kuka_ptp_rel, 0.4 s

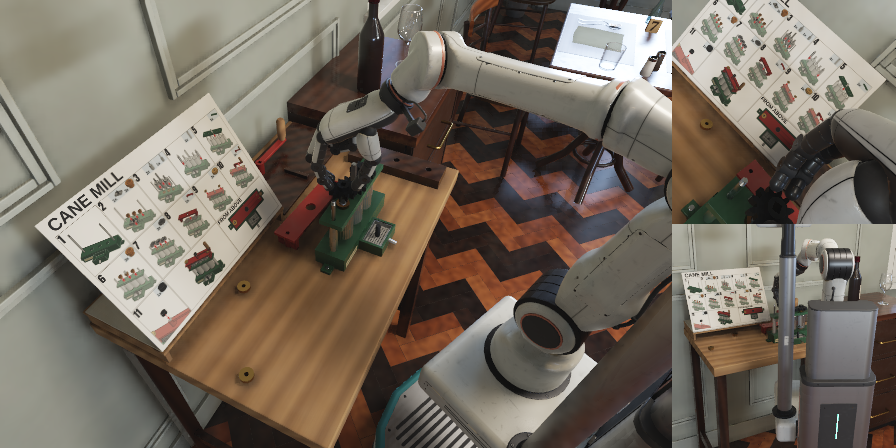R joints -4 -18 115 10 64 -63, 490 137 198, 0 3 -100, 76 65 2, 33, tips 22 41 175, 33 95 177, 9 97 177, -14 60 80, -31 60 72. Torso joints 379. Camera -29 578 792, 53 -43 -73, -63 -78 0

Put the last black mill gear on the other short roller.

PTP_REL {A1 -0.03, A2 0.12, A3 1.38, A4 1.02, A5 -1.63, A6 -0.33}
GRIP(17.9)
